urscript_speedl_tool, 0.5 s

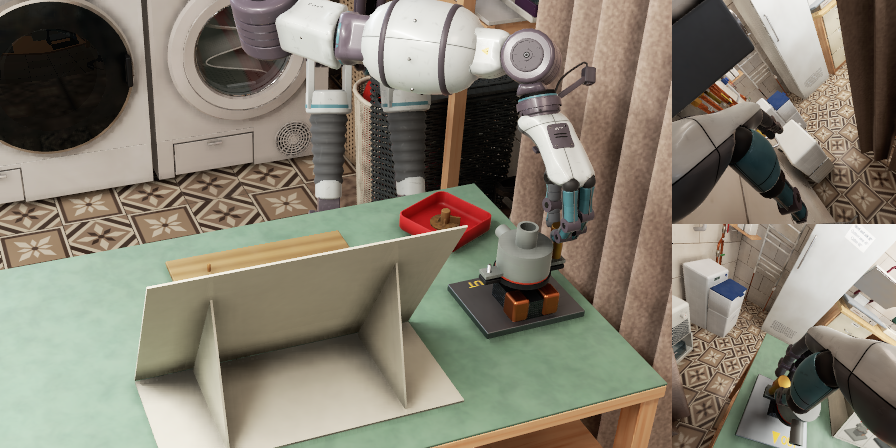R 361 896 1433, 1 100 1, 27 1 -96, 16, tips 20 40 153, 35 77 155, 9 76 154. L 944 836 1780, 0 100 0, -12 0 99, 119, tips 21 13 152, 30 -130 154, 6 -130 154. Camera 1035, 1 53 85, 100 -2 0

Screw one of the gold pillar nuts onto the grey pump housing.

speedl(in_tool([0.000, 0.001, 0.000, -0.01, 0.00, 0.75]), a=5) # right
rq_move(252) # right
set_thumb([0.000, -0.002, 0.002]) # right
set_index([0.000, 0.000, 0.000]) # right
set_middle([-0.001, 0.003, 0.002]) # right
speedl(in_tool([0.000, 0.000, 0.000, 0.00, 0.00, 0.00]), a=5) # left
rq_move(0) # left
set_thumb([0.000, 0.000, 0.000]) # left
set_index([0.000, 0.000, 0.000]) # left
set_middle([0.000, 0.000, 0.000]) # left
